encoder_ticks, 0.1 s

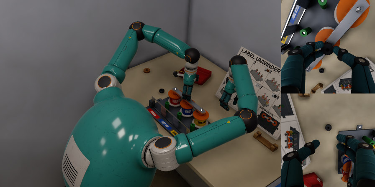R joints 120 45 -68 77 99 -101 -122, 563 -68 1003, 1 1 -100, -100 -4 -1, 38, tips 0 -28 145, 12 27 147, -12 27 146. L joints 138 63 -97 109 -65 80 108, 455 114 981, 0 1 -100, 79 61 0, 19, tips 0 19 144, 12 -17 145, -12 -18 145. Torso joints 399. Base. Camera -437 -959 2104, 39 68 -63, 86 -51 -2
3416,2557,1269,2919,3171,896,658,38,0,-28,145,12,27,147,-12,27,146,3623,2766,943,3293,1309,2960,3273,19,0,19,144,12,-17,145,-12,-18,145,399,0,0,2048

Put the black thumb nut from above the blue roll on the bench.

3416,2557,1269,2918,3171,896,658,37,0,-28,145,12,27,146,-12,26,146,3650,2760,908,3294,1318,2942,3604,5,0,-7,132,12,2,137,-12,3,137,399,0,0,2048
